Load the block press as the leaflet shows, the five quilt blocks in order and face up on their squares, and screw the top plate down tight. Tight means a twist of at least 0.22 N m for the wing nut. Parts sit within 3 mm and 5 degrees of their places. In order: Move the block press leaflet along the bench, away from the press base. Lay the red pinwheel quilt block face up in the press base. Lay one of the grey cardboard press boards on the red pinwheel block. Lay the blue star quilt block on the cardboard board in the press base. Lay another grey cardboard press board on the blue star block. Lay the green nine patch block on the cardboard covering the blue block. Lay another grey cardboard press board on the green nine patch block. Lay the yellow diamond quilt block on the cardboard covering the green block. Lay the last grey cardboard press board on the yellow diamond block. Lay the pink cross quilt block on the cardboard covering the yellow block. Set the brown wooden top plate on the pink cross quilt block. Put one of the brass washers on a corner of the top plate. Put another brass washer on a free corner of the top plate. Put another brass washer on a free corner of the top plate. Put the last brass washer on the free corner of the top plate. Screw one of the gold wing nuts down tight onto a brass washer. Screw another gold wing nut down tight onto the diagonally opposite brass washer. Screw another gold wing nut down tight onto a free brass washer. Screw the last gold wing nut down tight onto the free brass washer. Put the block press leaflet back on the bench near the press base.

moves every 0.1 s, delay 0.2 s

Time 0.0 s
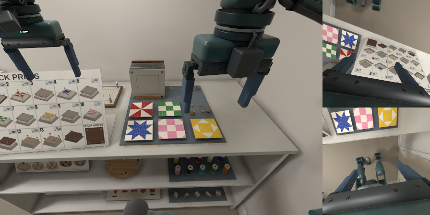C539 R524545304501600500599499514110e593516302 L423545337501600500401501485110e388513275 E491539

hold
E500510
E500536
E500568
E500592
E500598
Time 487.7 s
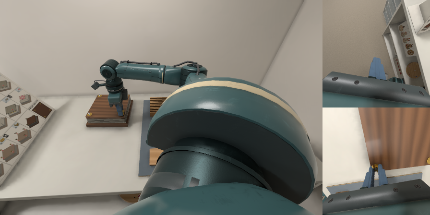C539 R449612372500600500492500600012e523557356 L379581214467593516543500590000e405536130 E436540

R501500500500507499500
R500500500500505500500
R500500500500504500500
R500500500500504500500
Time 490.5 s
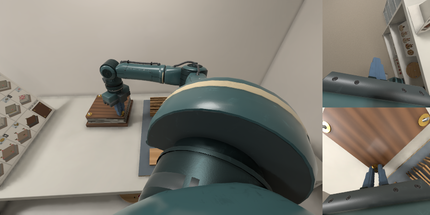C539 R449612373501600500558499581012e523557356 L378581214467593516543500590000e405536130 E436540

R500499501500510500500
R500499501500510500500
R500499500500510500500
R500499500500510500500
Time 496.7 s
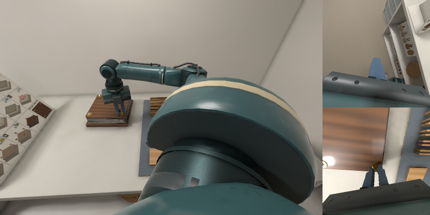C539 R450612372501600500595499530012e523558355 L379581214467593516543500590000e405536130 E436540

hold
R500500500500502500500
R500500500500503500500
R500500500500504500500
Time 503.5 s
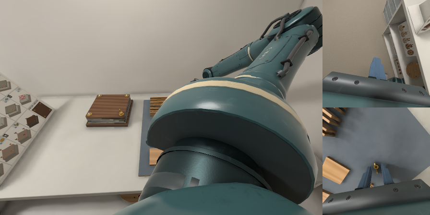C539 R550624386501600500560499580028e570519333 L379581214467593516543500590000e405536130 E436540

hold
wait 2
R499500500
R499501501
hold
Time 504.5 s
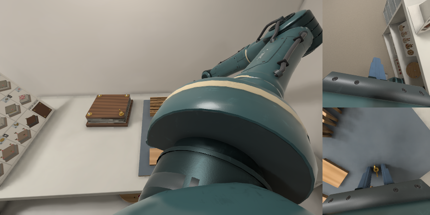C539 R549627387501600500560499580028e569520334 L379581214467593516543500590000e405536130 E436540

R500501500
R500502500
hold
R500500500
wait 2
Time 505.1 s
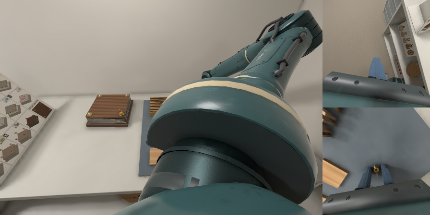C539 R549627387501600500560499580028e569520334 L379581214467593516543500590000e405536130 E436540

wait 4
R501500500
hold
hold
R500500500500500500493
hold
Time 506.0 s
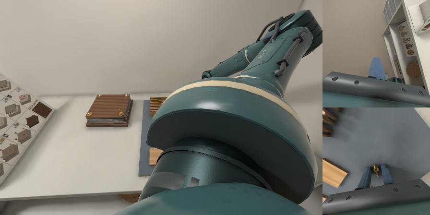C539 R550627386501600500560499580028e569520334 L379581214467593516543500590000e405536130 E436540

R500500500500500500493
hold
R500500500500500500494
hold
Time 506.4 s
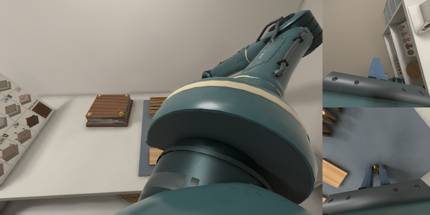C539 R550627386501600500560499580016e569520334 L379581214467593516543500590000e405536130 E436540

R500500500500500500495
hold
R500500500500500500495
R500500500500500500504
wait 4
R500497500
R500494499
R499490499
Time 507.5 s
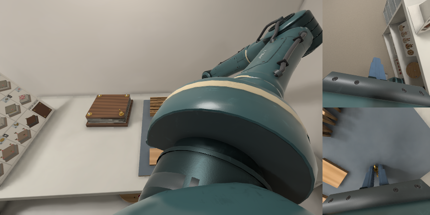C539 R550627386501600500560499580013e569520334 L379581214467593516543500590000e405536130 E436540

R498486500
R495479502
R490475504500499500500
R484475505500498500500
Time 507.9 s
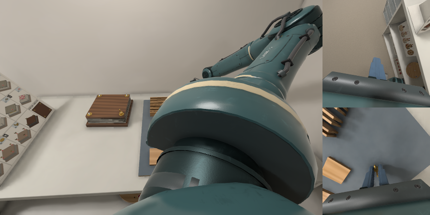C539 R549622386501600501560499580013e570518332 L379581214467593516543500590000e405536130 E436540

R479478507500496500500
R472481509500492500500
R466485510500489500500
R464490510500487500500
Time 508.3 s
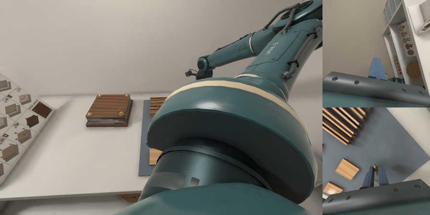C539 R541611389501600501556499583013e570515331 L379581214466593516543500590000e405536130 E436540

R465492509500486500500
R463493508500485500500
R460494509500484500500
R461495509500484500500
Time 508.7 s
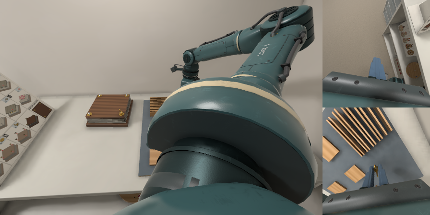C539 R526607393501600501538499592013e566518336 L379581214466593516543500590000e405536130 E436540

R462495510500485500500
R461494511500485500500
R459495511500485501500
R458497510500486501500
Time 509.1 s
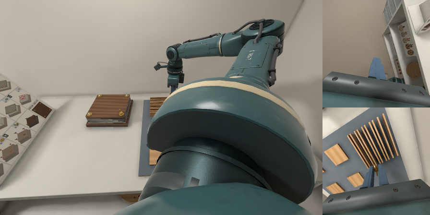C539 R509604397501600501516499599013e560525343 L379581214466593516543500590000e405536130 E436540

R457498511500488500500
R455500512501488500500
R453501513501488500500
R454501512501488500500
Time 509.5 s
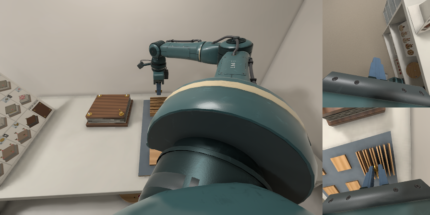C539 R490603402500600500496500600013e549537351 L379581214466593516543500590000e405536130 E436540

R455500511500489500500
R455500511500489500500
R454500511501488500500e448510503
R458501511501489500500
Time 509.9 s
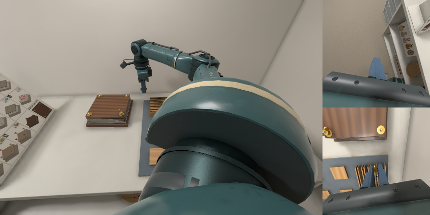C539 R470603406500600500478500598013e530550356 L379581214466593516543500590000e405536130 E436540

R465500510501491500500
R475501508501494500500
R484500506501496500500
R493500503
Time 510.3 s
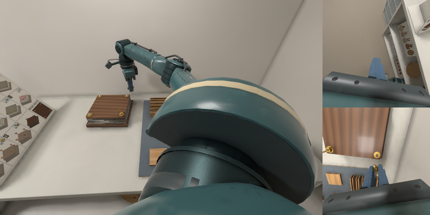C539 R453604410500600500464500593013e509553356 L379582214466593516543500590000e405536130 E436540

R498499501
hold
hold
B501500500
B507504500
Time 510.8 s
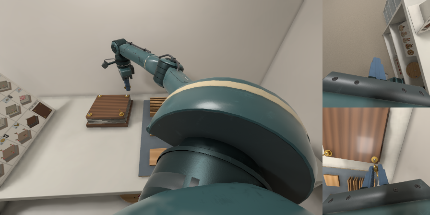C539 R450604412500600501462499592013e502553356 L379582214467593516543500590000e405536130 E436540

B519511500
B533519499
B544524499
R498501500 B549527499
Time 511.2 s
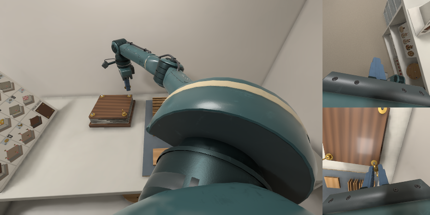C539 R450603412500600501462499592013e504553356 L378581214466593516543500590000e406536130 E436540

B549527500
B545524500
B536519499
B523513499
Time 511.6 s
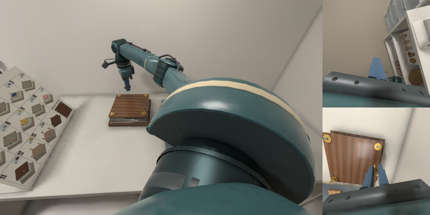C539 R451604412500600501462499592013e505553356 L379582214467593516543500590000e408536130 E436540

B509506500
hold
hold
hold
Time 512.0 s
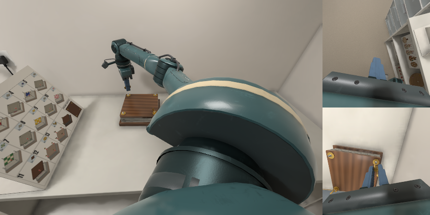C539 R451604412501600501462499592013e502553356 L379582214467593516543500590000e405536130 E436540

hold
hold
hold
hold
hold
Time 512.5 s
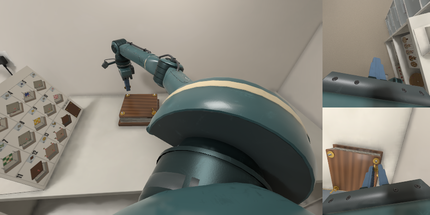C539 R450604412500600501462499592013e502553356 L378582214466593516543500590000e405536130 E436540

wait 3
R499502500
R498504500
R497507500
R497509500
R498510500
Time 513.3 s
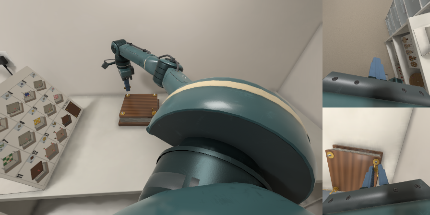C539 R450605412500600501462499592013e501553355 L379582214467593516543500590000e405536130 E436540

R498509500
R499507500
R499504499
R500502500
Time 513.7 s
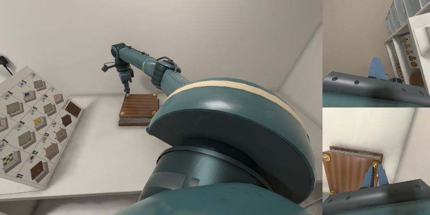C539 R449608412500600501462499592013e500554355 L379582214467593516543500590000e405536130 E436540

hold
hold
hold
hold
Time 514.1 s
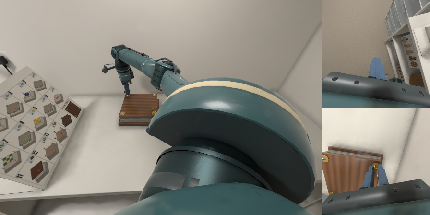C539 R449610412500600501462499592013e500555355 L379582214467593516543500590000e405536130 E436540

hold
R501500499
hold
R501501500
R501501500
R501501500
R500502501
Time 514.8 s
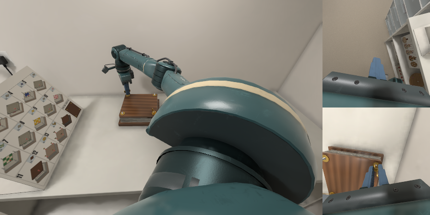C539 R449610411500600501462499592013e500555355 L378582214467593516543500590000e405536130 E436540

R500503500
R500503500
R500503500
R500500500
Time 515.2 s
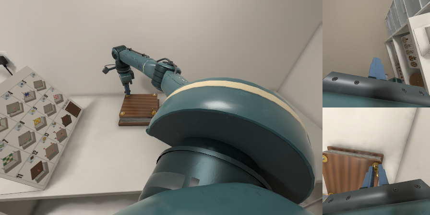C539 R449611411500600501462499592013e500555355 L379582214467593516543500590000e405536130 E436540

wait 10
R500501500
R500502500
R500503500
R499504500
R499505499
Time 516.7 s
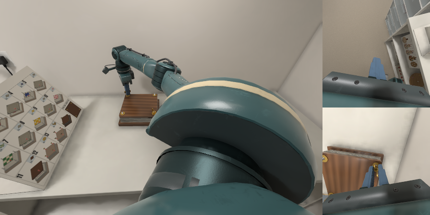C539 R449611412500600501462499592013e500555355 L378582214466593516543500590000e405536130 E436540

R500500500
hold
hold
hold
hold
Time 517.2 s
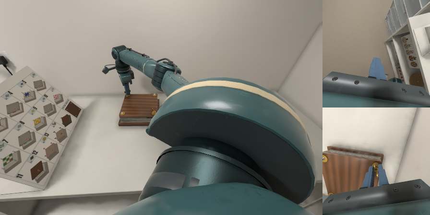C539 R449611411500600501462499592013e500555355 L379582214467593516543500590000e405536130 E436540

hold
R499501500
R499502500
R499503500
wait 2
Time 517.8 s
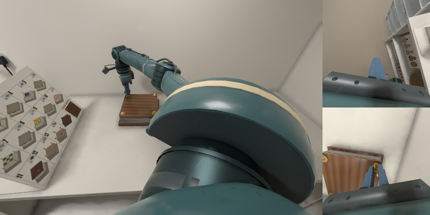C539 R449611411500600501462499592013e500555355 L378582214466593516543500590000e405536130 E436540

R501501500
R501502500
R501503500
hold
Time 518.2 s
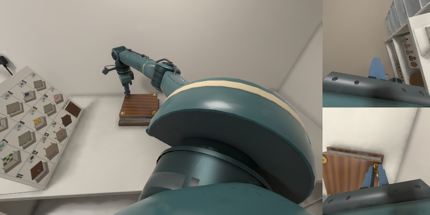C539 R449611411500600501462499592013e500556355 L379582214467593516543500590000e405536130 E436540

R501503500
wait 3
R501504499
hold
R500503500
R501503501
